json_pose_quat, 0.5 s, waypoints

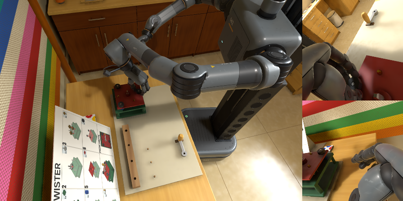R 526 -115 116, -9 80 -60, 100 9 -3, 96, tips 17 -13 122, 29 106 123, 6 107 125, -18 107 121. L 530 90 115, -1 0 -100, 91 -42 0, 19, tips 16 -29 123, 25 -65 124, 6 -63 124, -14 -43 56. Base. Camera 508 615 827, -4 -55 -84, -100 4 2
{"right": {"position": [0.526, -0.115, 0.116], "rotation": [0.340, -0.607, -0.656, -0.292], "gripper": 0.096, "thumb": [0.017, -0.013, 0.122], "index": [0.029, 0.106, 0.123], "middle": [0.006, 0.107, 0.125], "ring": [-0.018, 0.107, 0.121]}, "left": {"position": [0.530, 0.090, 0.115], "rotation": [0.001, -0.843, -0.538, 0.002], "gripper": 0.019, "thumb": [0.016, -0.029, 0.123], "index": [0.025, -0.065, 0.124], "middle": [0.006, -0.063, 0.124], "ring": [-0.014, -0.043, 0.056]}, "base": [0.000, 0.000, 0.000]}

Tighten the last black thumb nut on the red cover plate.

{"left": {"position": [0.530, 0.090, 0.116], "gripper": 0.032, "thumb": [0.016, -0.023, 0.124], "index": [0.025, -0.071, 0.125], "middle": [0.006, -0.072, 0.125], "ring": [-0.014, -0.041, 0.061]}}
